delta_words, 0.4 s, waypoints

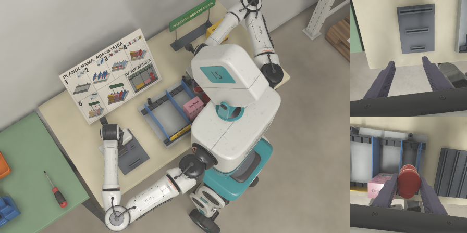R 63 1650 871, -4 100 6, 84 0 55, 49. L -269 1659 538, 0 100 0, 78 0 62, 64. Base. Camera 1852, -3 92 39, 100 3 0

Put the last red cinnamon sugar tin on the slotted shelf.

R down 40 close 9 L up 1 tipaway 0 B500500500
